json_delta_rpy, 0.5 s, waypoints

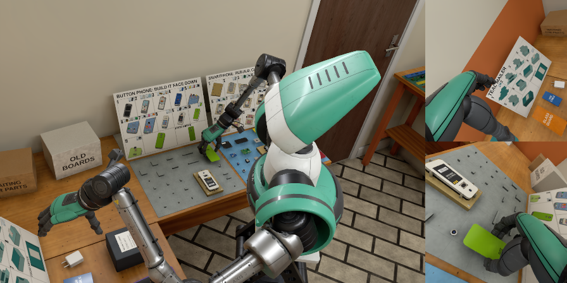R 237 -551 852, 0 0 -100, 83 55 0, 46, tips 15 16 125, 24 76 126, 6 76 125, -10 40 63, -21 40 57. L 530 276 1293, 0 0 -100, -100 0 0, 96, tips 15 12 123, 21 -106 124, 4 -106 125, -13 -107 122, -28 -104 102. Base. Camera 237 854 2098, 0 -76 -64, -99 -8 11

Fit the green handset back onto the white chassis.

{"right": {"position": {"x": 0.3, "y": 14.2, "z": 16.0}, "rotation": {"roll": -0.2, "pitch": 0.5, "yaw": 0.0}, "grip": 0.44, "thumb": {"thumb_x": 0.0, "thumb_y": 2.6, "thumb_z": -0.1}, "index": {"index_x": -0.2, "index_y": -0.8, "index_z": -0.2}, "middle": {"middle_x": 0.0, "middle_y": -1.3, "middle_z": -0.2}, "ring": {"ring_x": 0.0, "ring_y": 0.0, "ring_z": -0.1}, "little": {"little_x": 0.2, "little_y": 0.1, "little_z": 0.0}}, "left": {"position": {"x": 0.1, "y": 0.1, "z": -0.1}}, "base": {"forward": 0.0, "left": 0.2, "turn_left": 0.0}}
